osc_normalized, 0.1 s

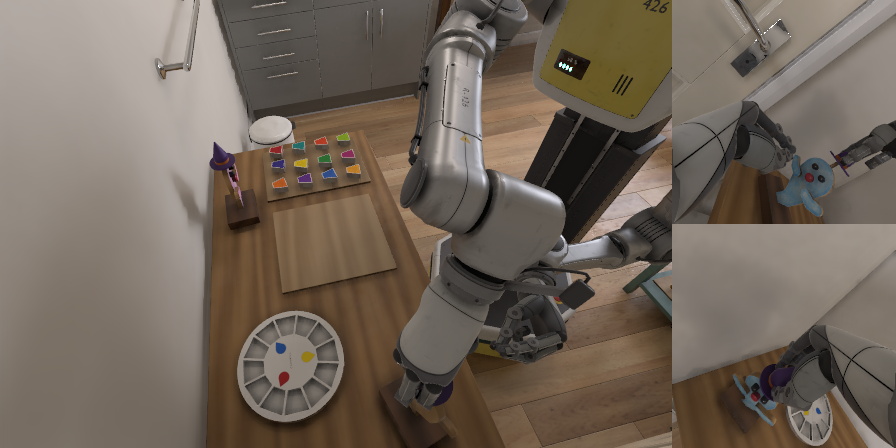R 742 248 219, -1 1 -100, 97 26 -1, 24, tips 15 30 134, 25 70 136, 7 70 135, -11 46 60. L 598 264 143, 100 -8 1, -8 -100 0, 0, tips 19 -51 132, 26 -57 136, 5 -43 129, -11 -47 60. Camera 886 307 689, -29 -57 -77, -85 52 -7

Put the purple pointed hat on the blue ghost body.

[0.001, -0.002, -0.006, 0.000, 0.000, 0.000, 0.84, 0.000, 0.000, 0.000, 0.000, 0.000, 0.000, 0.000, 0.000, 0.000, 0.000, 0.000, 0.000, 0.000, 0.000, 0.000, 0.000, 0.000, 0.000, 0.99, 0.000, 0.000, 0.000, 0.000, 0.000, 0.000, 0.000, 0.000, 0.000, 0.000, 0.000, 0.000]
